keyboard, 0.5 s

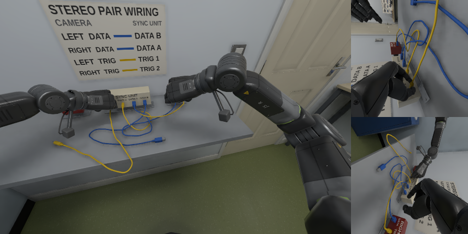R 3 265 399, -17 71 68, -97 0 -25, 10, tips 15 29 124, 15 65 125, 6 44 74, -10 40 66, -22 39 60. L -279 343 456, -19 67 72, -97 0 -25, 4, tips 15 -32 124, 16 -58 126, 6 -45 63, -10 -43 56, -22 -42 50. Base. Camera 397, 2 65 76, 100 -2 0

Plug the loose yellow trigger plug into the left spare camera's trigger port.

R> x1 L> z7 thumb -1 4 1 index -1 -9 -1 middle 0 2 9 ring 0 3 8 little 0 2 6
